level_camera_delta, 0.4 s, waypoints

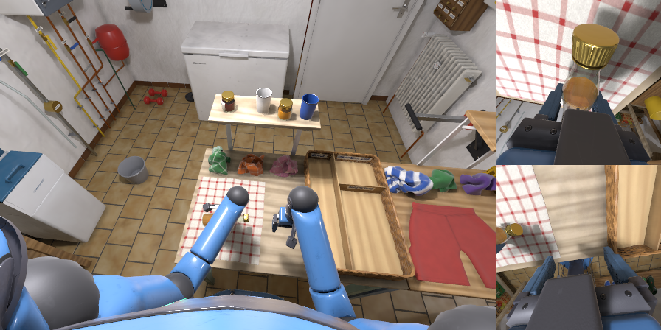R 144 738 258, 0 100 0, 100 0 -10, 94. L -102 855 338, -31 95 3, -6 2 -100, 56. Base. Head 6 54. Camera 918, 0 81 58, 100 0 0

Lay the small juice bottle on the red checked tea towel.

R500500500 L483516492500505519492 B500500500
